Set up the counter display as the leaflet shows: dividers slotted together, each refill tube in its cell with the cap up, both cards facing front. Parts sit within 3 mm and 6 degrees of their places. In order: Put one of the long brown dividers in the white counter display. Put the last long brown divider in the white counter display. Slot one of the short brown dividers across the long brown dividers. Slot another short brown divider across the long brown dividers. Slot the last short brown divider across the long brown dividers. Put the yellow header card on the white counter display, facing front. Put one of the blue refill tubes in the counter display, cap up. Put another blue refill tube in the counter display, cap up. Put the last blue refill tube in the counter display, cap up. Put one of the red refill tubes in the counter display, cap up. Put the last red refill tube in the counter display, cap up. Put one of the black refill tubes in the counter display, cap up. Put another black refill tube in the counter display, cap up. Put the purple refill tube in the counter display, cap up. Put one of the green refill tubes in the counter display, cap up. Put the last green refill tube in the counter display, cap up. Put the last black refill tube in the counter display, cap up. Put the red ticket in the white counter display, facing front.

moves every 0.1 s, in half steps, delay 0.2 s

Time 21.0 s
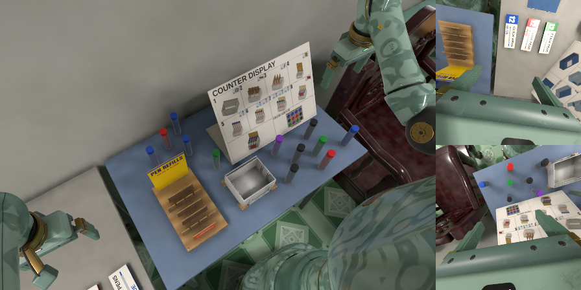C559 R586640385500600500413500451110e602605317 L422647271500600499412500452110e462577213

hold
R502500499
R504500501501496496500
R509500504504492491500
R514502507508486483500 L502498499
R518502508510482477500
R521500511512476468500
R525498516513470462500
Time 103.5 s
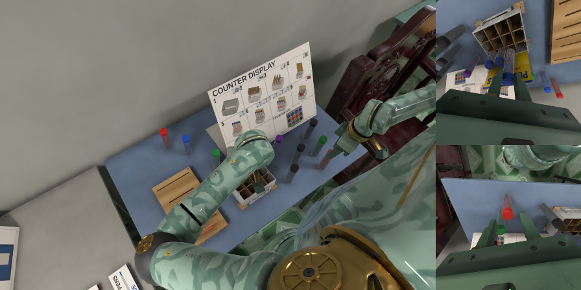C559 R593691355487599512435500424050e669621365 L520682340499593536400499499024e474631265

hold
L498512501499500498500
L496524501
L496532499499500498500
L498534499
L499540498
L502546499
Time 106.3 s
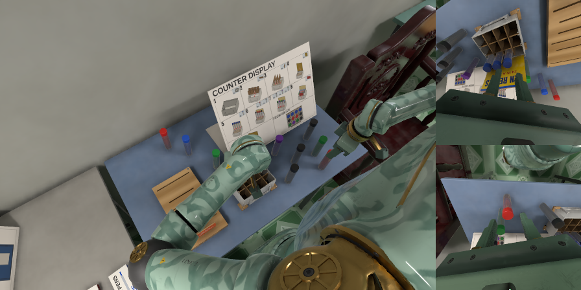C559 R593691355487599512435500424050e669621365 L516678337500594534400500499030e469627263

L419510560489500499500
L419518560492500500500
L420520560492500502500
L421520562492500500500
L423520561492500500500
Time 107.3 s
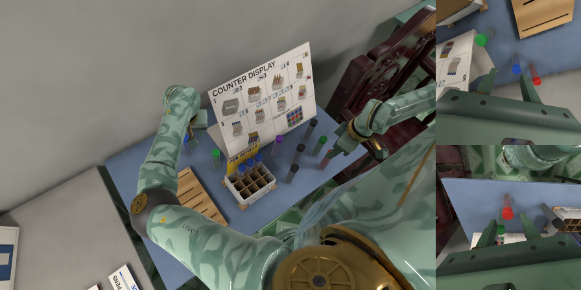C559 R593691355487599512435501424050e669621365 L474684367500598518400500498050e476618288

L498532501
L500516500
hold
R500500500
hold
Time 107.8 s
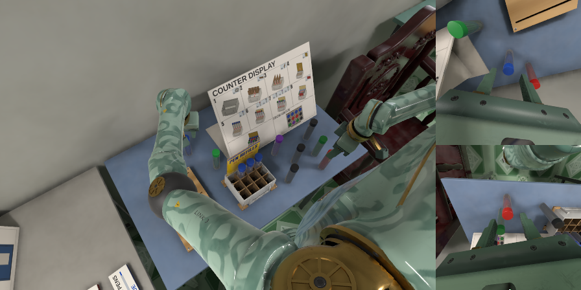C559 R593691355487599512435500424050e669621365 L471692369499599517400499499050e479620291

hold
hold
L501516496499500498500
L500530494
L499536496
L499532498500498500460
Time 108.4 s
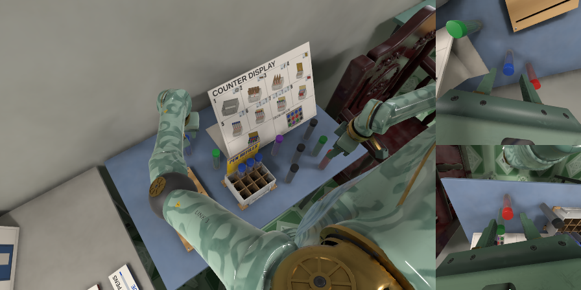C559 R593691355487599512435500424050e669621365 L471693369499599517400500499050e480620291

L500520500500498500460
L500508500501500502460
L500502500500500500490
L499502498500500500490
L499502498500500500490
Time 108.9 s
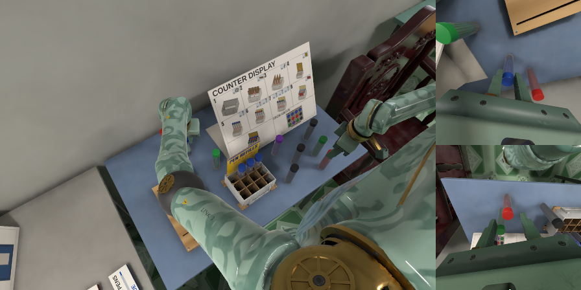C559 R593691355487599512435500424050e669621365 L471700369499599517400500498024e483622292

hold
hold
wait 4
L501476496
L505450488
L517440463
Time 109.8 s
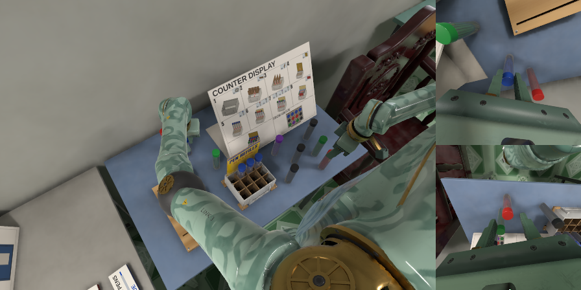C559 R593691355487599512435500424050e669621365 L471699369500599517400500498024e482622291

L532446434500500500500
L542456415500500500500e442498412
L546462407500502500500
L548470407
L549470409499500498500
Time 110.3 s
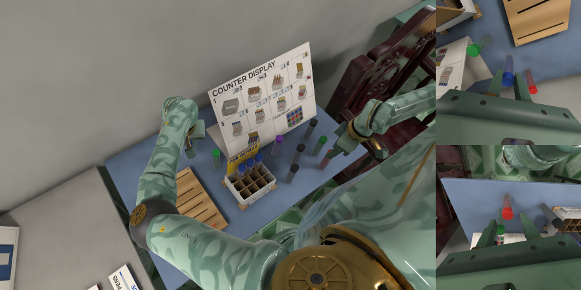C559 R593691355487599511435500424050e669621365 L477687357499598518400499498024e470622276

L553470410
L561470416500500500500
L576472443
L592476474
L598486504
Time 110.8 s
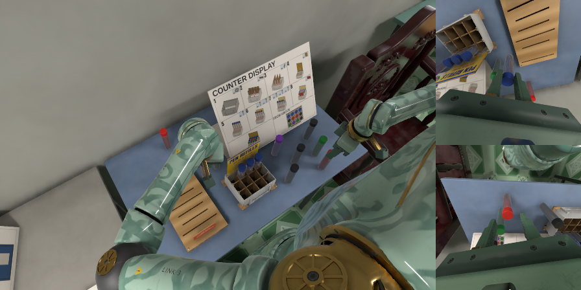C559 R593691355487599512435500424050e669621365 L493678332499598519400499498024e462620257

L590500520
L555520523
L519536518
L503530510
L499514504
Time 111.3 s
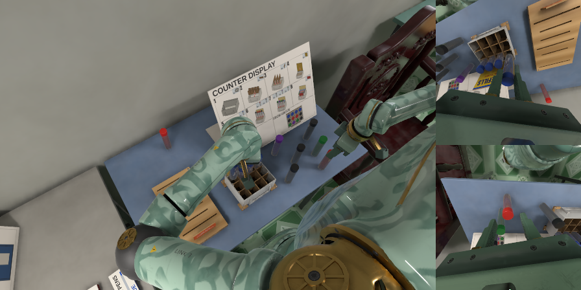C559 R593691355487599512435500424050e669621365 L513678334499598518400499498024e469625268

L501504502502500499500
hold
hold
hold
hold
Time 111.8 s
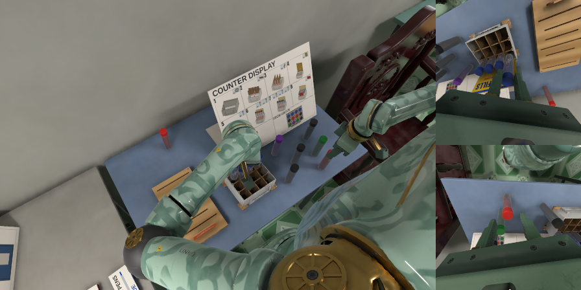C559 R593691355487599512435500424050e669621365 L513682335499598519400500498024e470626267

R505514497 L498512499
R509528494 L497524497498502499500
R507534496 L497530497
R501530498 L498534501
R499518498 L500542500
R500506500 L500546500
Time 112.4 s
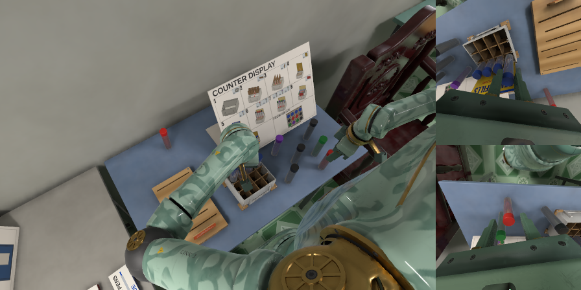C559 R594697354487599512435501424050e669623364 L512687335500598518400500499024e471629266

L499546498
R502500499500502500460 L500542500
R500500500500502500460 L502526499
R500500500500500500460
R500500500500500500476
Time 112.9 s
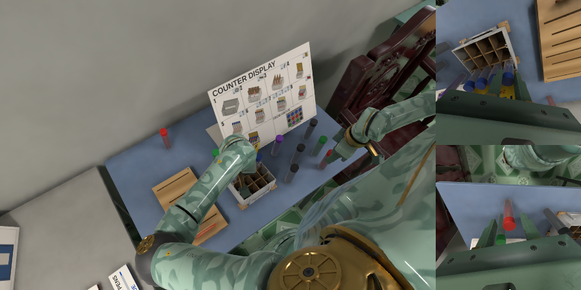C559 R594699354487599512434501425036e669623363 L512699335500598518400500499024e475633265

hold
hold
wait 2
R500474500 L499502498500500500514
R499446498 L499502498500500500505
R494420500500498500500
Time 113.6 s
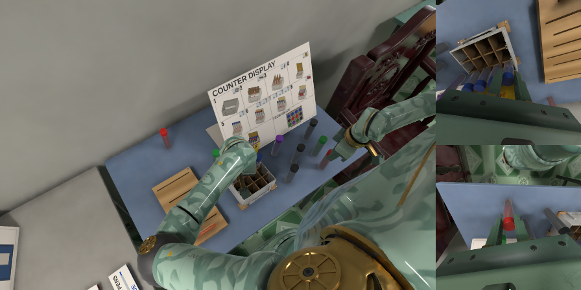C559 R594697354487599512434500425024e669623364 L512699335500598518400500499033e475633265

R487406497 L501494498
R468404490500494500500 L500470494
R448414484500490500500 L493446487502498499512
R428432477499486498500 L462444479504498499500
R412446473499484498500 L428454477506496500500
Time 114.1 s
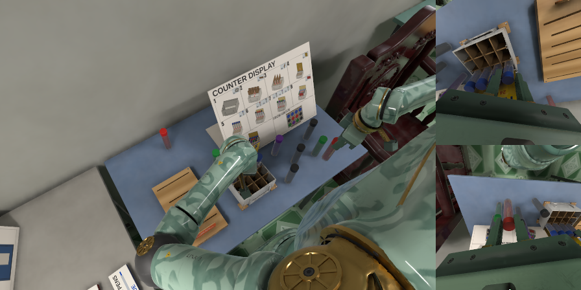C559 R588674352486598511437500422024e664620370 L512693333500598519400500499031e472631263

R403458469500484500500 L403472486511496501500
R401464468500482500500 L393486503513494501500
R401468470500482500500 L398494530515494500500
R402470472500482500500 L410494558515494502500
R402472472501482502500 L421492578513494503500
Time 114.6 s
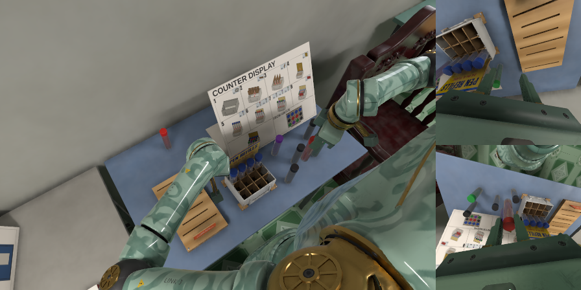C559 R563662344486599509450501413024e631624377 L488687333499596528400500494050e463622251

R404480471499482502500e399498485 L427492587513494501500
R410510478499486502500e423522466 L430492590515494500500
R420544488499490502500e451542453 L432492590515494502500
R440574499501494502500e480554447 L432492590513494503500
R459586509e502556450 L433494592513494503500
